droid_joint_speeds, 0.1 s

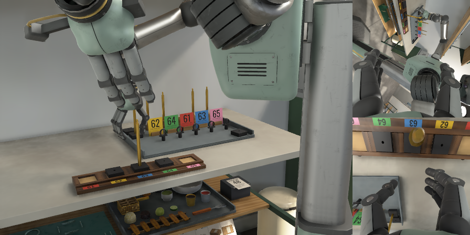R joints 92 45 -110 101 -71 -2 98, 509 -257 133, 0 0 -100, 67 74 0, 61, tips 0 -40 145, 23 39 147, 0 38 146, -23 38 147. L joints 55 143 -62 129 -40 85 -132, 205 367 478, 11 -88 -47, 24 -44 87, 126, tips 0 76 145, 23 -74 147, 0 -74 147, -23 -74 147. Torso joints 879. Base. Camera -37 876 527, 30 -91 -27, -95 -31 -3

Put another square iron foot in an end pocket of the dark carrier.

[0.20, 0.40, -0.21, 0.21, 0.06, 0.04, 0.40, 0.51, 0.000, 0.000, 0.000, 0.000, 0.000, 0.000, 0.000, 0.000, 0.000, 0.000, 0.000, 0.000, 0.04, 0.03, 0.06, -0.01, -0.01, 0.06, 0.06, 0.00, 0.000, 0.000, 0.000, 0.000, 0.000, 0.000, 0.000, 0.000, 0.000, 0.000, 0.000, 0.000, -0.027, 0.000, 0.000, 0.00]
